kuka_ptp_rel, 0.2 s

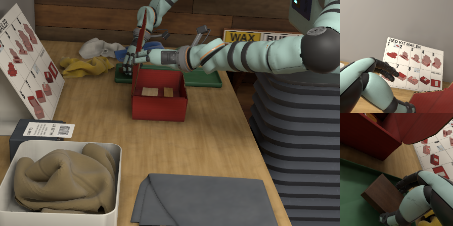R joints 80 50 -126 62 3 30 74, 556 -284 29, 0 0 -100, 59 81 0, 47, tips 13 9 105, 18 69 105, 3 69 105. L joints 43 71 -61 115 -7 -27 164, 523 174 218, 34 -82 -46, -94 -32 -12, 59, tips 13 -3 105, 18 -74 105, 3 -75 105. Torso joints 311. Base. Camera 569 1490 645, -8 -91 -40, -100 5 7

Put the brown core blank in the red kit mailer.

R: PTP_REL {A1 4.39, A2 5.18, A3 -1.76, A4 8.80, A5 0.43, A6 -4.03, A7 2.28}
R: GRIP(32.2)
L: PTP_REL {A1 0.00, A2 0.02, A3 -0.01, A4 0.08, A5 0.03, A6 -0.08, A7 0.00}
L: GRIP(58.7)
